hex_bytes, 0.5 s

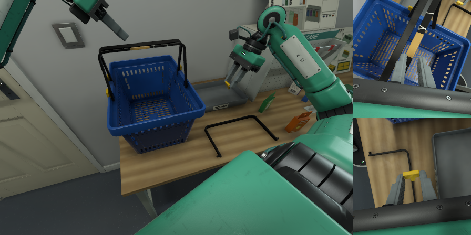R 208 301 481, -34 93 -10, -32 -1 95, 27. L -159 127 458, 50 80 33, 56 -1 -83, 20. Camera 1383, 0 72 70, 100 0 0

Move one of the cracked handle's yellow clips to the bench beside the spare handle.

50666B9997F83837B0FFF4B77C159E7618DE8DFD0E
